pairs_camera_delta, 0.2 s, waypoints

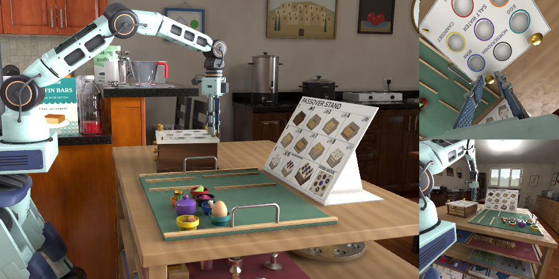R 14 -41 1544, -1 99 17, 33 -16 93, 33. Base. Camera 376, 1 -98 -17

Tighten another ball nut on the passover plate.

position x=+0 y=+0 z=+0 rotation rx=+0.6 ry=-15.3 rz=-2.7 | base forward=+0 left=+0 turn_left=+0.0
